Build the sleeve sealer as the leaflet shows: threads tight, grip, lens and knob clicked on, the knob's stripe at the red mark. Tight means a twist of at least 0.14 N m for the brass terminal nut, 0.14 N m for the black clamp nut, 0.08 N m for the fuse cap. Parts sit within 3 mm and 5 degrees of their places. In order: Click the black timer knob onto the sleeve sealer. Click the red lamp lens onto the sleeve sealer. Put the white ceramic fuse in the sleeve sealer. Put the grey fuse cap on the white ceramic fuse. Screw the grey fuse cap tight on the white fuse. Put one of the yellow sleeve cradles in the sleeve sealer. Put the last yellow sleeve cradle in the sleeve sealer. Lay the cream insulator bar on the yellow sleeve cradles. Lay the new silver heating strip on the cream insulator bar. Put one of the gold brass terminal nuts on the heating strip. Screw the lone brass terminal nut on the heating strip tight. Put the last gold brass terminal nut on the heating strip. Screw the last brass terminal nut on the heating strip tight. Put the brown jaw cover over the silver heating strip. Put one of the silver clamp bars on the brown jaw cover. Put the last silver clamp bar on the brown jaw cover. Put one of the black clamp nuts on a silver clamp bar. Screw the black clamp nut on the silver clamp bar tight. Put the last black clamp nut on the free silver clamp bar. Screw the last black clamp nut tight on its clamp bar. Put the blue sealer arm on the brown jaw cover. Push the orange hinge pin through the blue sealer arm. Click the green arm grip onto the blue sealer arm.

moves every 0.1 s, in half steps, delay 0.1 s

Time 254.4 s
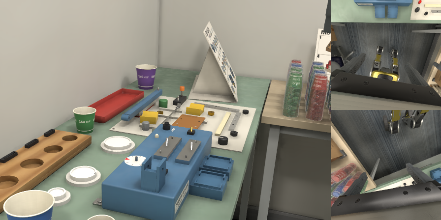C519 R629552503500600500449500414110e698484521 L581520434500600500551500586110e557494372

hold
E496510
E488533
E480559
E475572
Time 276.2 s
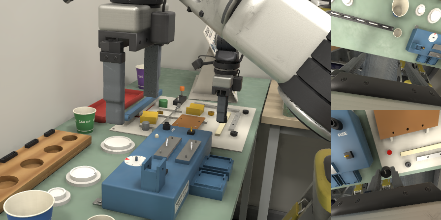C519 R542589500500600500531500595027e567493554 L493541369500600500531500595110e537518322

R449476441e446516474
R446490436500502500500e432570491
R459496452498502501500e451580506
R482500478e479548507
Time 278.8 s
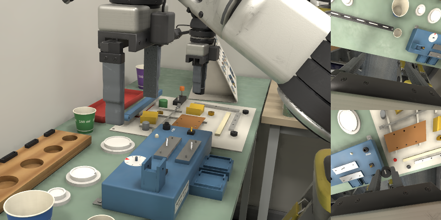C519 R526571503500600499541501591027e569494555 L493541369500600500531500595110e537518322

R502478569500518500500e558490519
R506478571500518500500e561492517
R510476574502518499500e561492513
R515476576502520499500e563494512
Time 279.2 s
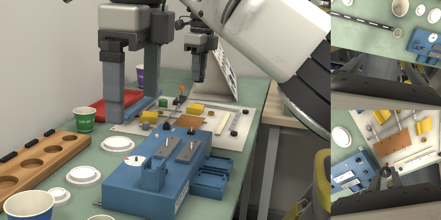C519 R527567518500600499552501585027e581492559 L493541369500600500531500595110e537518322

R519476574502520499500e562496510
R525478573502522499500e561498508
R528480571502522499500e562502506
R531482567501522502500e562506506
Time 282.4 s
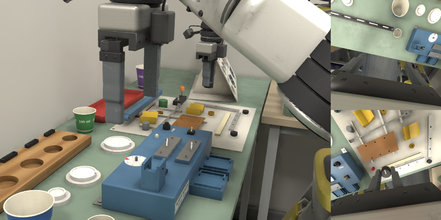C519 R535575531500600500544500590027e595529570 L493541369500600500531500595110e537518322

R492496489498488501500e486488499
R494498492500490500500e488488499
R494496494500492500500e491490500
R495496496500492500500e493492499
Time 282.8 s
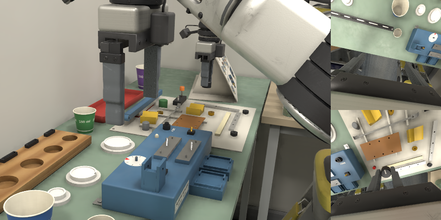C519 R534574529500600500537500593027e593528570 L493541369500600500531500595110e537519322

R496498497
hold
R499500498
hold
hold
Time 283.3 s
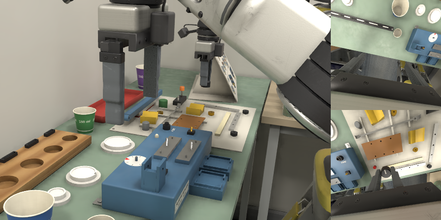C519 R533574529500600500534500594027e592527570 L493541369500600500531500595110e537518322

hold
R492500481
R481502460
R471506441
R468510431
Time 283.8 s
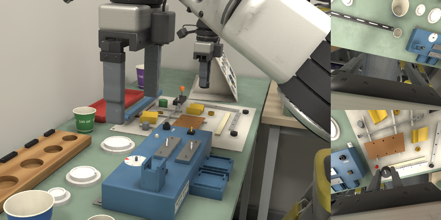C519 R532574525500600500534500594027e588527569 L493541369500600500531500595110e537518322

R465510426
R464508424e419498470
R464508424
R462508423
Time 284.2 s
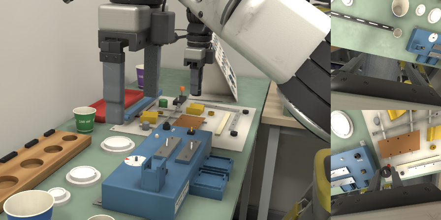C519 R524576509501600500534500594027e570528564 L493541369500600500531500595110e537518322

R463508425
R464508424
R464508424
R464510424
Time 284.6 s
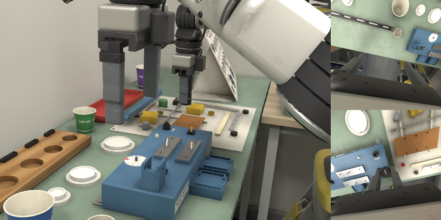C519 R516578493501600500534500594027e554528554 L493541369500600500531500595110e537518322

R464510424
R463510422
R464510424
R463510427
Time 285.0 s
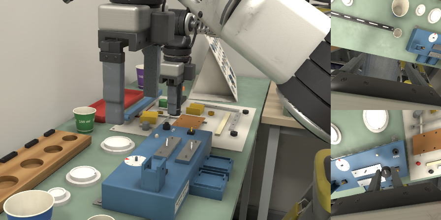C519 R508580475501600500534500594027e538530537 L493541369500600500531500595110e537518322

R465508426
R464508424
R464508424
R464508424
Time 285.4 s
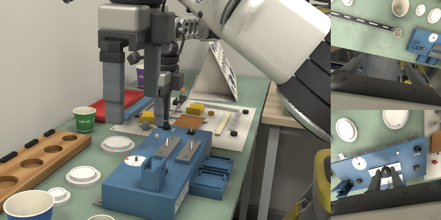C519 R501582461501600500534500594027e532530525 L493541369500600500531500595110e537518322

R464508428
R468508435
R477506451
R485504467
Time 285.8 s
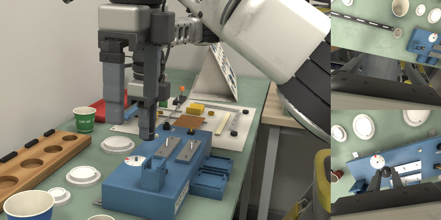C519 R493583445501600500534499594027e527531509 L493541369500600500531500595110e537518322

R493502483
R497502495
hold
R500500500
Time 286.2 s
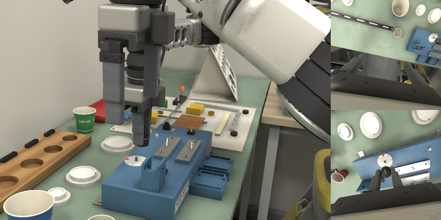C519 R491584441500600500534500594027e526531504 L493541369500600500531500595110e537518322

R500500500
R494506501
R488516504500502500500
R485526506500504500500
R485530506501506502500
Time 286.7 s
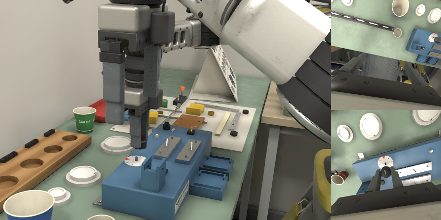C519 R490586441500600500535500594027e526532504 L493541369500600500531500595110e537518322

R491526505
R498518501
R500510500
hold
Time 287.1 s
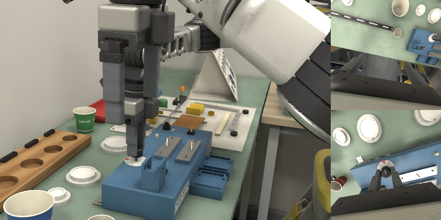C519 R488591442500600500537500593027e526534503 L493541369500600500531500595110e537518322

R500500500
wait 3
R500502500
R500504500
R500506500
R500506500
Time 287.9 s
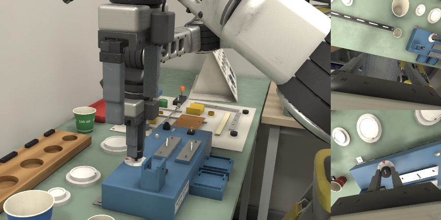C519 R488592442500600500537500593027e526535503 L493541369500600500531500595110e537518322

R500506500
R500504500
R500504500
R500506500
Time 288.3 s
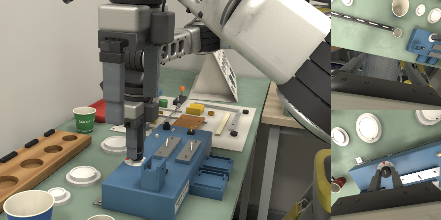C519 R488593442500600500537500593027e526535503 L493541369500600500531500595110e537518322

R500506500
R500504500
R501504502
R500504500
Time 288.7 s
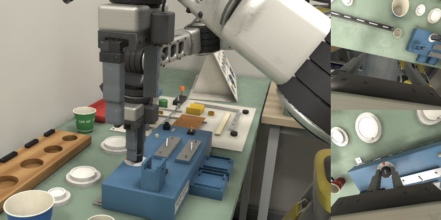C519 R488594442500600500537500593027e527536503 L493541369500600500531500595110e537518322

R500504500
R500506500
R500508500
hold
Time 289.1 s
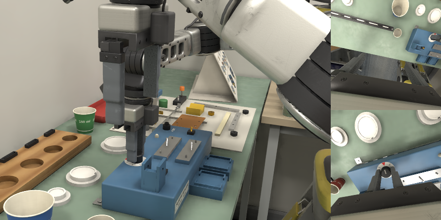C519 R488595442500600500537500593027e527536503 L493541369500600500531500595110e537518322

R500506500500500500500
hold
hold
R500504500
R500502500
R500500500
hold
R500498500
hold
hold
hold
hold
hold
R500496500
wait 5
R500500500
hold
hold
hold
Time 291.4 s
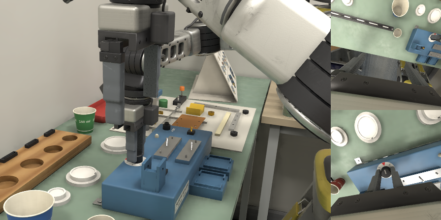C519 R488595442500600500537500593027e527536503 L493541369500600500531500595110e537518322

R500500500500500500515
hold
hold
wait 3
R501476502
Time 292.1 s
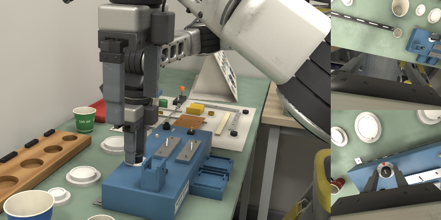C519 R488595442500600500537500593042e527536503 L493541369500600500531500595110e537518322

R505452504
R514440518
R528448535500498500500
R540468554
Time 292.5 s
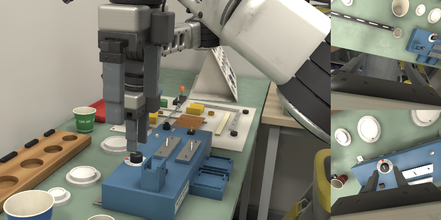C519 R490586444500600500537500593042e526532506 L493541369500600500531500595110e537518322

R548488565499498498500
R554500569499498498500
R558502571
R556502572502498499500
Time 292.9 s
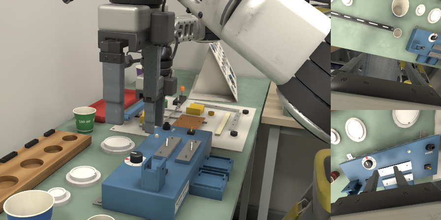C519 R499582456500600500536501593042e530530522 L493541369500600500531500595110e537519322

R555502570502496499500
R553502570
R552500568499498498500
R553500570499498498500
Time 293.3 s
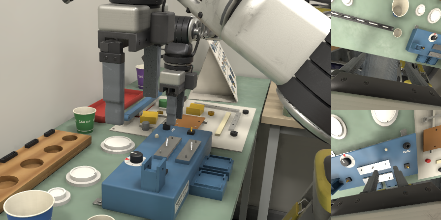C519 R512582473499600500534500594042e542531542 L493541369500600500531500595110e537519322

R553500571
R555502570501498497500
R555502570501496497500
R554504569
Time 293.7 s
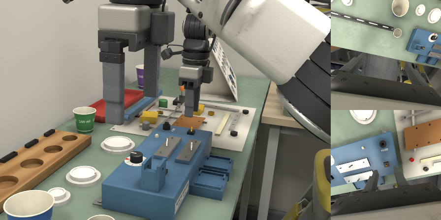C519 R522582486500600499533501594042e552531552 L493541369500600500531500595110e537518322

R553510567500498500500
R544528563
R534548556502498499500
R522560542
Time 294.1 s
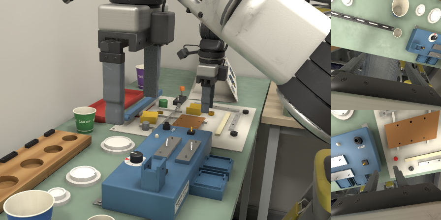C519 R533585501500600499531501595042e569532563 L493541369500600500531500595110e537518322

R513562529
R506552520
R503538514
R502520508
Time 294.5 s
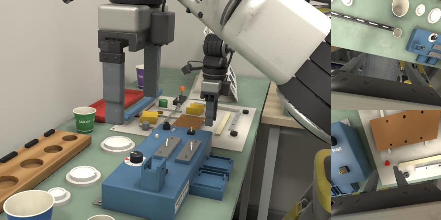C519 R537597508500600500531500595042e578537566 L493541369500600500531500595110e537518322

hold
hold
hold
R498506501
R498516501
